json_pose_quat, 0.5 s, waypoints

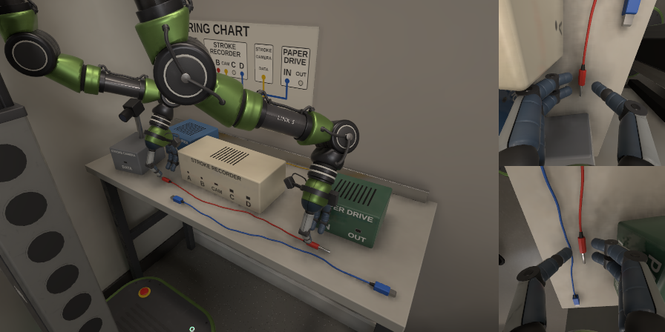R 294 -488 47, 0 0 -100, 100 0 0, 28, tips 0 -23 145, 12 22 147, -12 22 147. L 289 32 50, 0 0 -100, -100 0 0, 28, tips 0 23 145, 12 -22 146, -12 -22 146. Base. Camera -225 -684 561, 69 50 -52, 58 -82 -2
{"right": {"position": [0.294, -0.488, 0.047], "rotation": [0.001, -0.707, -0.707, 0.001], "gripper": 0.028, "thumb": [0.000, -0.023, 0.145], "index": [0.012, 0.022, 0.147], "middle": [-0.012, 0.022, 0.147]}, "left": {"position": [0.289, 0.032, 0.050], "rotation": [0.001, 0.707, -0.707, 0.000], "gripper": 0.028, "thumb": [0.000, 0.023, 0.145], "index": [0.012, -0.022, 0.146], "middle": [-0.012, -0.022, 0.146]}, "base": [0.000, 0.000, 0.000]}

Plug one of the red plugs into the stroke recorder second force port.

{"right": {"position": [0.293, -0.487, 0.020], "thumb": [0.000, -0.024, 0.146]}, "left": {"position": [0.289, 0.030, 0.020], "rotation": [0.001, 0.709, -0.706, 0.000], "thumb": [0.000, 0.024, 0.145]}, "base": [0.000, 0.000, 0.001]}
